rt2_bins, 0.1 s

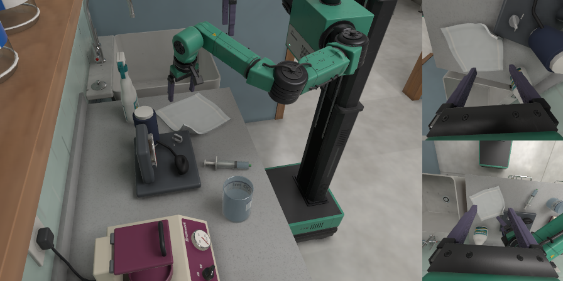R 393 5 363, 0 0 -100, 0 100 0, 70. L 564 66 170, 9 -30 -95, 90 42 -5, 74. Camera 645 971 812, -14 -71 -69, -98 20 0

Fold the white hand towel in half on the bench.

0 132 114 122 128 128 128 45 131 126 121 128 128 128 35
